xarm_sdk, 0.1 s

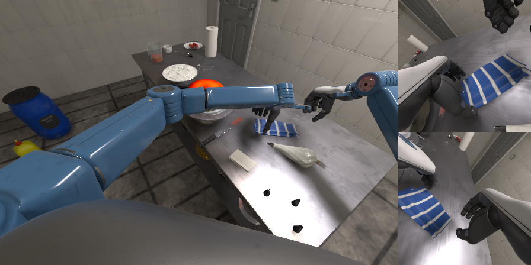R 850 -395 118, 0 0 -100, 94 33 0, 44, tips 22 34 177, 30 99 178, 6 100 178, -17 100 172, -39 102 155. L 816 -184 49, -1 2 -100, -100 -3 1, 113, tips 21 1 177, 30 -133 178, 5 -133 178, -18 -134 173, -39 -130 154. Camera 136 15 651, 65 16 -75, 23 -97 0
right.set_servo_cartesian([850.3, -394.7, 117.6, -180.0, 0.0, 109.5])
right.set_gripper_position(274)
right.move_thumb(21.7, 33.8, 176.5)
right.move_index(29.9, 98.8, 177.9)
right.move_middle(5.6, 99.5, 178.0)
right.move_ring(-17.4, 100.2, 172.4)
right.move_little(-39.5, 102.4, 155.0)
left.set_servo_cartesian([816.2, -184.4, 49.2, 179.3, 1.0, -88.1])
left.set_gripper_position(703)
left.move_thumb(21.0, 0.7, 176.6)
left.move_index(29.7, -133.1, 178.0)
left.move_middle(5.2, -133.5, 178.1)
left.move_ring(-18.1, -134.0, 173.0)
left.move_little(-38.6, -130.3, 153.7)

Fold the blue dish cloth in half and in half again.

right.set_gripper_position(272)
right.move_index(29.5, 98.6, 178.3)
right.move_little(-39.4, 102.5, 155.0)
left.set_servo_cartesian([814.6, -184.2, 32.2, 179.7, 1.0, -88.1])
left.set_gripper_position(704)
left.move_thumb(21.1, 1.0, 176.7)
left.move_index(29.6, -133.3, 178.0)
left.move_middle(5.3, -133.9, 178.1)
left.move_ring(-18.1, -134.4, 172.9)
left.move_little(-39.5, -134.3, 151.9)
